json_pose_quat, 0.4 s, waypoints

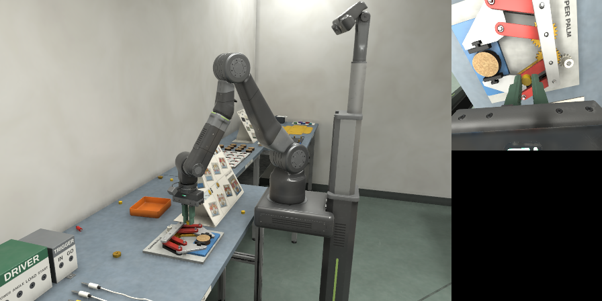R 388 255 78, 0 1 -100, 99 -16 0, 16. Base. Camera -121 1335 644, 31 -92 -24, -95 -32 0
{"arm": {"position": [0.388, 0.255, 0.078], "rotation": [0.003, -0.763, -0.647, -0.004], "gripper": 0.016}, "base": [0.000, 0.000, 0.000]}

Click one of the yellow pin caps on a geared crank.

{"arm": {"position": [0.367, 0.238, 0.065], "rotation": [-0.001, -0.764, -0.646, -0.001], "gripper": 0.000}}
